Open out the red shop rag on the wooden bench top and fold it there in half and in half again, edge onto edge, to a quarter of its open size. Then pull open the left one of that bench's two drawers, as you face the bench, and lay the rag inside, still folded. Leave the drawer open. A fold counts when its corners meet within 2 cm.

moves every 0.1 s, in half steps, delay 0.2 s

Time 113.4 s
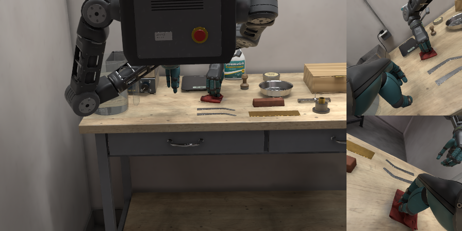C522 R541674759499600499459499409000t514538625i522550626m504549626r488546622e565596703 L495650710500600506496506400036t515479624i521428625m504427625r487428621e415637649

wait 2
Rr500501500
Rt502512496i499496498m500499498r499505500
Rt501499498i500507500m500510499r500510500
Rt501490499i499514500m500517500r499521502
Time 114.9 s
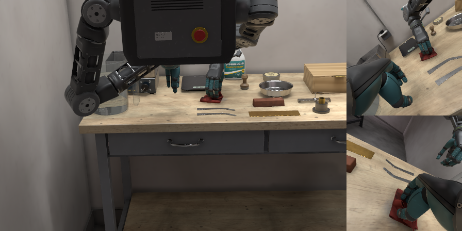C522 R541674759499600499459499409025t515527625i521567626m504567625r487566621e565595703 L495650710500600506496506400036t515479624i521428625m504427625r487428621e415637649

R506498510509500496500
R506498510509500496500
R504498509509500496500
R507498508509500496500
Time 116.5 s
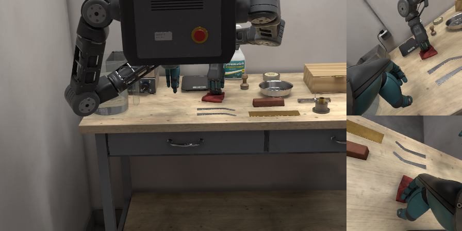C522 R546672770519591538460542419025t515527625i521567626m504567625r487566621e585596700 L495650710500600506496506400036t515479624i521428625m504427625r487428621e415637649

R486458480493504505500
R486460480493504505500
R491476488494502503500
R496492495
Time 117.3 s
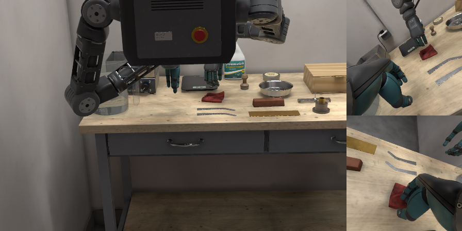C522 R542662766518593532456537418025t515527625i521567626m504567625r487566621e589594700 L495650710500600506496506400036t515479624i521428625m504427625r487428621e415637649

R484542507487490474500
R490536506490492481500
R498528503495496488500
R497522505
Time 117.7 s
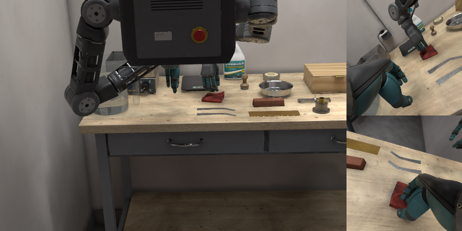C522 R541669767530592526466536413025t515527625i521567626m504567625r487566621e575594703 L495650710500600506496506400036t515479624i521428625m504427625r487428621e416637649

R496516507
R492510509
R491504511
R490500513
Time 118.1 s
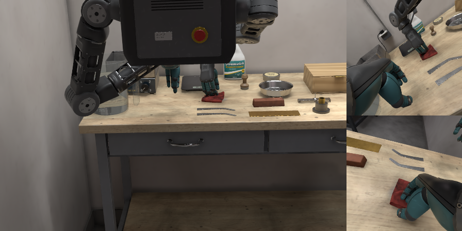C522 R540673768533591525468536412025t515527625i521567626m504567625r487566621e565594704 L495650710500600506496506400036t515479624i521428625m504427625r487428621e416637649

R493494512
R493488508
R496480502
R498474496499500502500
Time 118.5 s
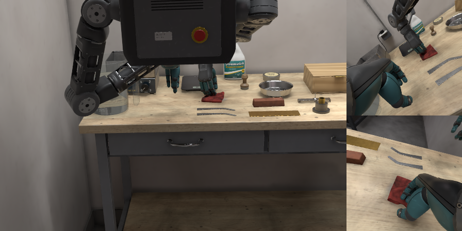C522 R538673771533591525468536412025t515527625i521567626m504567625r487566621e557592705 L495650710500600506496506400036t515479624i521428625m504427625r487428621e416637649

R494472478493496512500
R494476459486494524500
R496482447482492527500e575512490
R496490442480490526500
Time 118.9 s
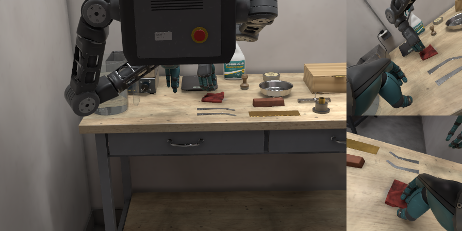C522 R537668768527594523468531411025t515527625i521567626m504567625r487566621e564592705 L495650710500600506496506400036t515479624i521428625m504427625r487428621e415637649

R497498441480490526500
R500504444481490524500
R502504464488494514500
R500502488494498506500
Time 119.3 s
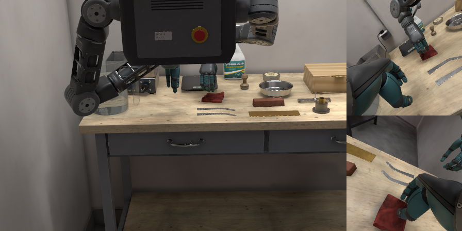C522 R535666755507599511470513405025t515527625i521567626m504567625r487566621e579596702 L495650710500600506495506400036t515479624i521428625m504427625r487428621e415637648

hold
hold
R500520500t500496500i500504500m500504500r500504500 L503512463516500500500
R500538500 L506524425531498499500
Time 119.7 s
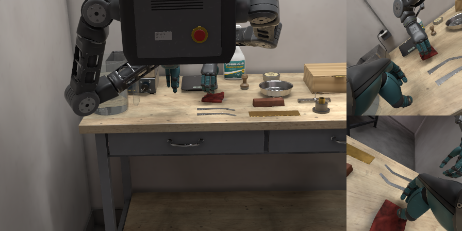C522 R535666752502600507472508404025t515527625i521567626m504567625r487566621e582598700 L495650710500600506496506400036t515479624i521428625m504427625r487428621e415637648

R499542495 L507532405534500497500e455488434
R499532497 L510532411534500497500e460486445
R501524503 L510540427535500499500e473488454
R502520501 L510548439535500499500e484492463
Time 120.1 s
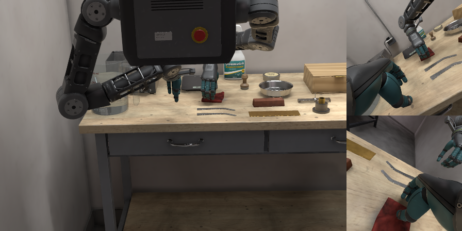C522 R535674752502600507471507404032t515524625i521570626m504571625r487570621e579600700 L496655696501596527496527404036t515479624i521428625m504427625r487427621e409635639

R500518500 L509556445536500498500e493496473
R500514500 L509560452536500498500
R500508500 L510560455535500499500
L513560454533500498500
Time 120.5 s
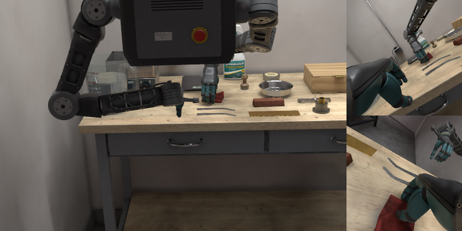C522 R535678752502600507471507404032t515523625i521570626m504571625r487570621e576601700 L498665683502586551496551414036t515479624i521428625m504427625r487427621e405634631

L511562458533500498500
L511564465534500497500
L511570481534500497500
L511578497533500498500
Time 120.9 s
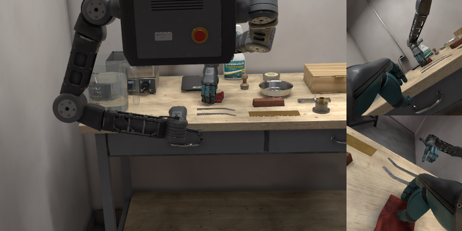C522 R535678752502600507472507404032t515523625i521570625m504571625r487570621e576601700 L500678675503570572497572430036t515479624i521428625m504427625r487427621e410635627

L508580509532500500500
L507578516531500499500
L507566516525500501500
Ri499500500 L505550512519500499500
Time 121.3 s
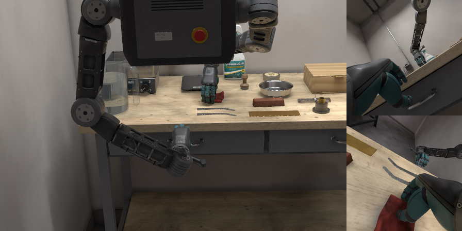C522 R535678752502600507472507404032t515523625i521570625m504571625r487570621e576601700 L503694676504549587498587451036t515479624i521428625m504427625r487427621e424640627

L502542508514498499500
R500506500 L502542508513498501500
L505532507511500502500
hold
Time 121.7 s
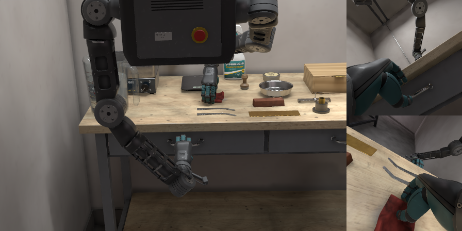C522 R535678752502600507472507404032t515523625i521570625m504571625r487570621e576601700 L503704679504535594499594465036t515479624i521428625m504427625r487427621e442641630

hold
hold
L498502499
L498502499500500500500
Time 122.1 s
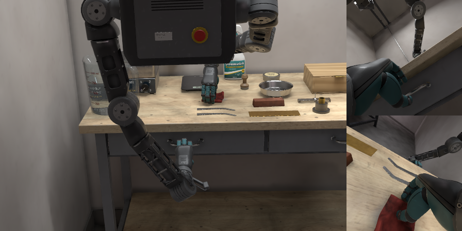C522 R535678752502600507472507404032t515523624i521570625m504571625r487570621e576601700 L504707680505531595499595469036t515479624i521428625m504427625r487427621e453640630

Ri501500500
hold
Rt500505500i500496500m500495500r500495500
hold
Rt500505500m500495500
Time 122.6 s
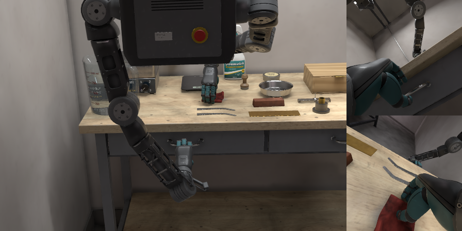C522 R535678752502600507472507404033t515523625i521571625m504571625r487570621e576601700 L504707679505531595499595469036t515479624i521428625m504427625r487427621e453640630

Rt500505500i500495500m500495500r500495500
Rt500505500i500495500m500495500r500495500
Rt500505500i500495500m500495500
Rt500505500i500494500m500495500r500495500
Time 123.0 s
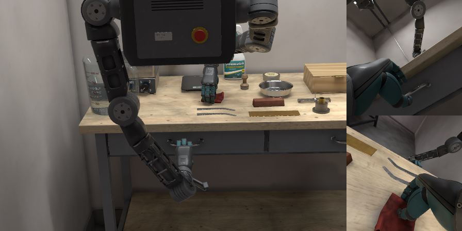C522 R535678752502600507472507404024t515528625i521569625m504565625r487565621e576601700 L504707679505531595499595469036t515479624i521428625m504427625r487427621e453640630

Rt500506500i500494500m500495500r500495500
Rt500506500i500494500m500494500r500495500
Rt500507499i500493499m500494499r500495500
Rt500508499i500493499m500494499r500495500
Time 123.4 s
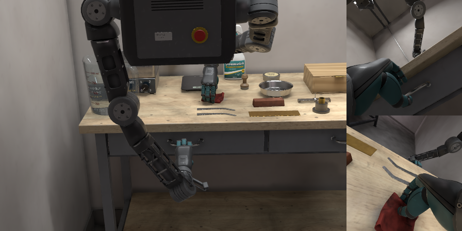C522 R535678752502600507472507404014t515532625i521564626m504559626r487559622e576601700 L504707679505531595499595469036t515479624i521428625m504427625r487427621e453640630

Rt500503499i500494500m500494500r500495500
Ri500495500m500495500r500495500
Ri500494500m500494500r500495500
Ri500493499m501494499r500495500
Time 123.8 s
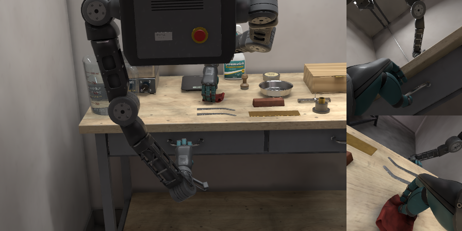C522 R535678753502600508471508404004t515536625i521557626m504553626r487553622e576601700 L504707680505531595499595469036t515479624i521428625m504427625r487427621e453640630

Ri500493498
Rt500505499i499497499m501497499
Rt500510497i499495498m500497498
Rt500515495i499493497m500496497
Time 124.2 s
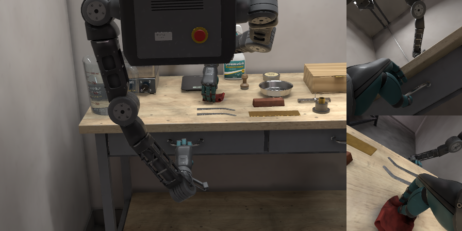C522 R535678752502600508472508404002t516534625i522552626m504549626r487547622e576601699 L504707679505531595499595469036t515479624i521428625m504427625r487427621e453640630

Rt501516495i499491497m500495497
L501500510
L504504530
L503506546
L503508550
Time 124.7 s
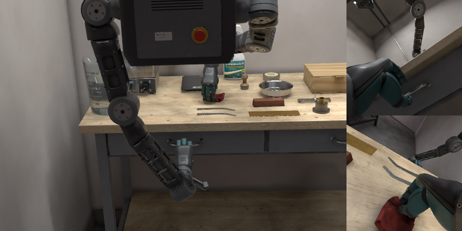C522 R535678752502600508471508404001t515535625i521552626m503549626r487547622e576601699 L504707681505531595499595469036t515479624i521428625m504427625r487427621e453640630

L503508550
L503506539
L501502519
hold
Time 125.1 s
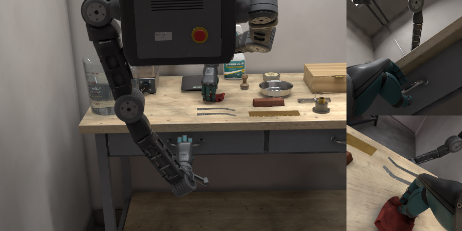C522 R535678752502600508472508404001t515535625i521552626m503549626r487547622e576601699 L505708692504531595499595469036t515479624i521428625m504427625r487427621e458640636

hold
L501500498
hold
R501498498 L500500504500506500500
R502486501 L498502515500518500500
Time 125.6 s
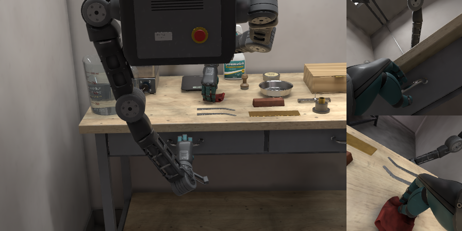C522 R535678752502600508471508404001t515535625i521552626m503549626r487547622e576601699 L505709693504531595499595469036t515479624i521428625m504427625r487427621e458640637

R501472505 L496502523502522501500
R501462510 L497502526502514501500
R505460515 L504500525501506498500
R508458518 L505500524
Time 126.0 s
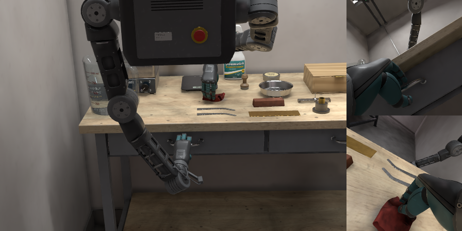C522 R535674753502600508471508404001t516535625i521552626m503549626r487547622e577600700 L504709697515531594495595470036t515479624i521428625m504427625r487427621e452641639

R506454522500502500500 L501500519
R505450519503506499500
R503448511504510498500e522478506
R502444504506514497500e537478500
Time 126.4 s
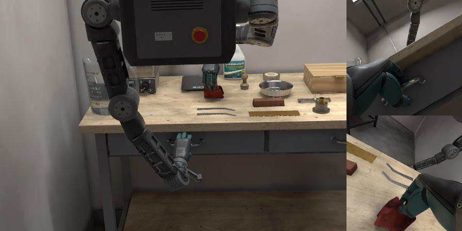C522 R537664757502600508470508405001t515535625i521552626m503549626r487547622e578596702 L505709701516531594495595470036t515479624i521428625m504427625r487427621e452641642

R502452501506514497500 L500500500
R501476498
R498494499
hold
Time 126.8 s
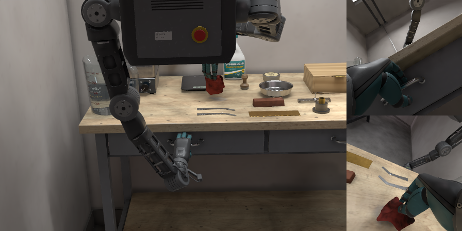C522 R537653758505599512462513408001t515535625i521552626m503549626r487547622e585593702 L505709701516531594495595470036t515479624i521428625m504427625r487427621e453640642

hold
hold
hold
R498498492503508499500t501517494i499491496m501494497 Lt500495500i500505500m500505500r500505500
R497496482504516498500t502522492i499488495m501492496
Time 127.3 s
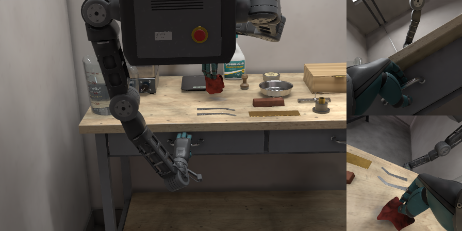C522 R537653758505599512462513408001t515535625i521552626m503549626r487547622e585592702 L505709701516531594495595470036t515479624i521428625m504427625r487427621e453640642

R497496477504520498500t502523491i499487494 Lt500495500i500505500m500505500r500505500
R497496477504520498500 Lt500496500i500505500m500505500r500505500
R495494476504520498500 Lt500496500i500505500m500505500r500505500
R495494476504518498500 Lt500496500i500505500m500505500r500505500
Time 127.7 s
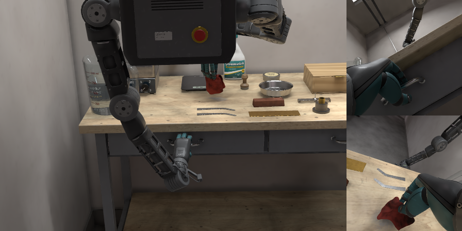C522 R536653754508599513452516414000t515535625i520552626m503550626r487547622e590594700 L505709701516531594495595470026t515474624i521433625m504433625r487433621e453640642

R497496477504518498500i500487495 Lt500496500i500505500m500505500r500505500
R497494477502520497500 Lt500496500i500505500m500505500r500505500
R496494479502520497500 Lt500496500i500505500m500505500r500505500
R496496479504518498500 Lt500496500i500505500m500505500r500505500
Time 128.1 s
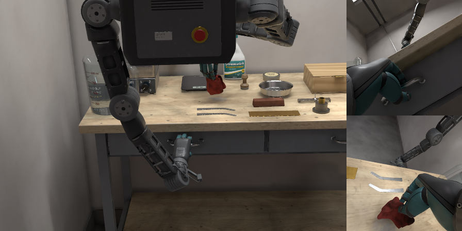C522 R536651749513598515441520422000t515536625i521552626m503550626r487547622e596596696 L505709701516531594495595470015t515470624i521439625m504439625r487439622e453640642

R494494478504518498500 Lt500496500i500505500m500505500r500505500
R497494477504520498500 Lt499495500i500506500m500505500r500505500
R496494479504520498500 Lt499495500i500502500m500505500r500505500
R497496477505518496500 L499500497t500495500i499501499m500504500
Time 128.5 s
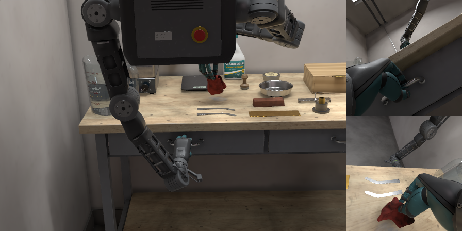C522 R535650745517597515431523432000t515535625i522552626m503550626r487547622e601597693 L505709701516531594495595470005t516465624i521444626m504445625r487445622e453640642

R495494476504518498500 L499500486t500495500
R495496476502520497500 L499500469497500501500t500499500i499504499r500505500
R494498474503520495500 L499500453t501493497i500509498m500502499r501503499
R494500466503518495500e517496491 L497500438495500501500t502486494i499515495m500504497r501507497
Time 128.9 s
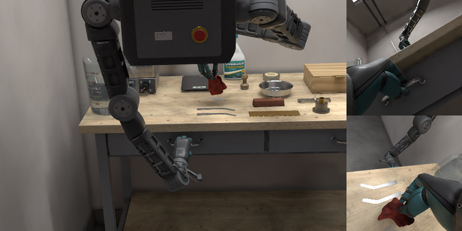C522 R534649740522596516422527443000t515535625i522552626m503550626r487547622e605598690 L505709700516531594495595470000t515460625i521443626m504449626r487447623e452640642

R495502460501518494500 L496502415490500501500t502480491i499518493m501507495r502509496
R493502457500518493500 L495502393487500502500t502481492
R495504458501518491500 L495500393486500504500
R495502465502520492500 L497500410486500504500m500505498
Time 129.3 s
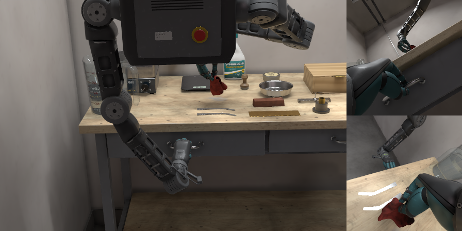C522 R533648734528595514416532455000t515535625i522552626m503550626r487547622e608598687 L505709690516536592494593465000t515459624i521443627m504448625r486446624e446641638

R495500469502520492500 L497500422487500502500r501506497
R496500467502518492500 L495500421487500502500
R495502465502518492500 L495500414487500502500
R494502462501518494500 L495500409490500501500
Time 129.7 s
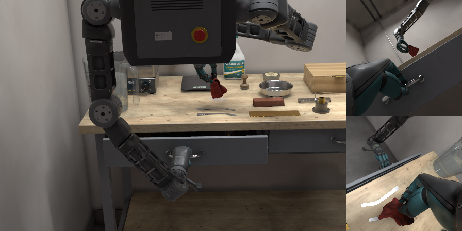C522 R532648727536593511413538468000t514535625i522551626m503550626r487547622e610599685 L504709672515545588493589456000t515459624i522444626m504450625r487448623e438641628

R493500464501518494500 L496500412493500500500
R494500466502520492500 L496500415
R494500466501520491500 L495500416497498501500
R495502465501518491500 L495500416
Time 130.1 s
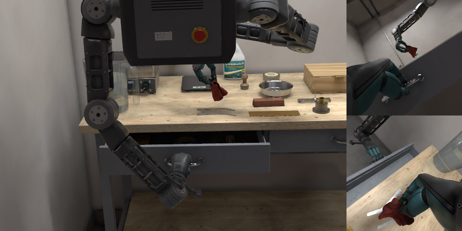C522 R531648719542590507412543481000t514535625i522551626m503550626r487547622e611600684 L503709654515550585492586450000t515459624i522445626m504450625r487449623e436640620

R493502464502518492500 L496500424
R493500464502518492500 L496500435
R494500466502518492500 L498500448t502481492m500502499r501504498
R495500469501518494500 L499500458499500502500
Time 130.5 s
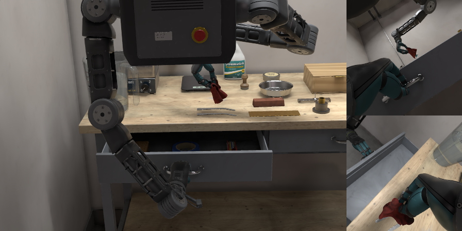C522 R530648711549587502413549494000t514535625i522551626m503550626r487547622e611601683 L502709639515551585492586450000t516459624i522445626m504450625r487449623e441638612

R498500480500512496500 L499500474
L499500486
hold
R500500500
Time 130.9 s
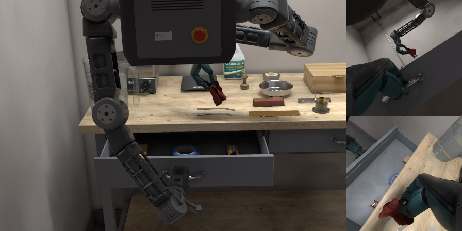C522 R530648706552585497415552504000t514535625i522551626m503550626r487547622e610602683 L502709632515551585491586450000t516459624i522445626m504450625r487449623e445637608

hold
hold
R499502497
hold
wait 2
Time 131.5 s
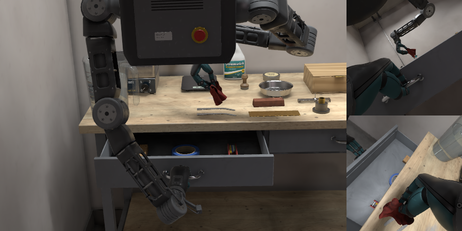C522 R530648706552585497415552504000t514535625i522551626m503550626r487547622e610602683 L502709632515551585491586450000t516459624i522445626m504450625r487449623e446636608

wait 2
R500502493 Lt502482492r501503499
R498508460501500498500 Lt501491497i499507498m500501500r500502499
R496514424500500496500 Lt500501500i500499500m500499500r500499500
R495518405500500493500 Lt500503500i500498500m500497500r500498500
R495518405500500493500 Lt500504500i500496500m500496500r500496500
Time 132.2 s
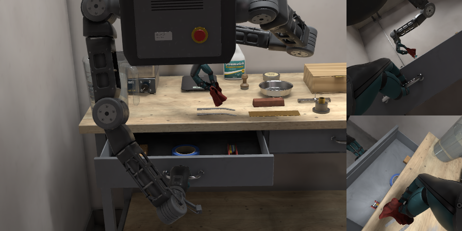C522 R530649703553585498415553504000t514535625i522551626m503550626r487547622e610603682 L502709632515551585491586450000t516459624i522445626m504450625r487448623e446636608

R496518407500500493500 Lt500512500i500489499m500488500r500488500
R495520409500500493500 Lt500519500i500480498m500484499r500480499
R495534421499500495500 Lt500515501i500487499m500484500r501486499
R496550435 Li500494499m500489500r501490499
